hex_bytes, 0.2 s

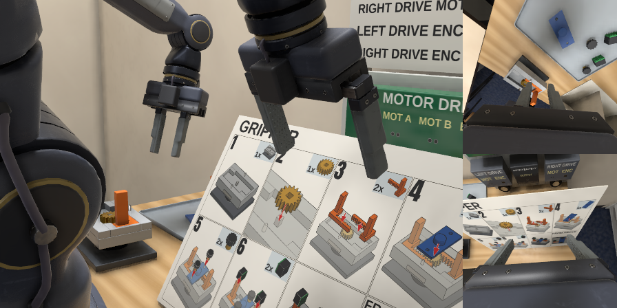R 94 108 495, 33 91 26, 61 0 -79, 110. L -121 204 937, -19 95 -26, 94 10 -31, 32. Base. Camera 379, 0 22 98, 100 -1 0

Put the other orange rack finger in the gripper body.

8008008008008008000009608497A7797875678B4E800800800
